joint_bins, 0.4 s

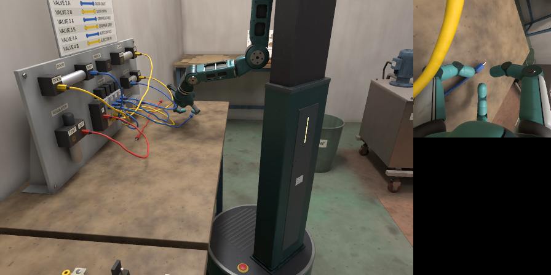R joints -46 -6 87 -27 -50 157, 384 118 845, 41 -52 -75, -46 -82 33, 32, tips 0 -24 136, 21 12 137, -21 12 136. Torso joints 825. Base. Camera -689 864 1290, 71 -56 -42, -63 -78 -2

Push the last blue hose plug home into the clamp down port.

129 130 124 126 129 130 56 128 128 128 128 128 128 128 128 128 128 128 128 128
